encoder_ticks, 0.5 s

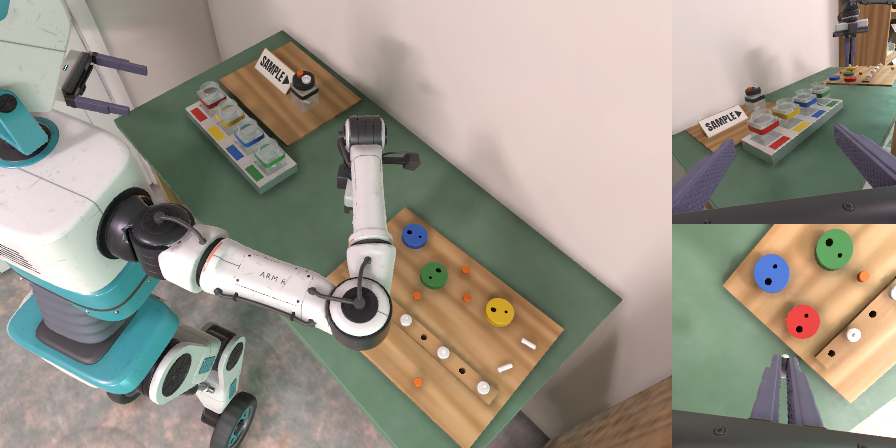R joints 81 91 -74 117 -87 96 -79, 342 -440 103, 0 -1 -100, -96 -26 0, 8. L joints 42 81 -66 106 -10 43 -107, 444 202 118, 33 -92 -21, -94 -33 0, 128. Torso joints 353. Base. Camera -199 -640 996, 48 23 -84, 43 -90 0
2968,3081,1203,3379,1054,3141,1149,8,2521,2970,1302,3255,1938,2542,827,128,353,0,0,2048

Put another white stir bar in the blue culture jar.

3045,2862,1160,3395,1068,3175,1411,7,2493,2966,1330,3252,1931,2544,830,128,355,0,0,2048
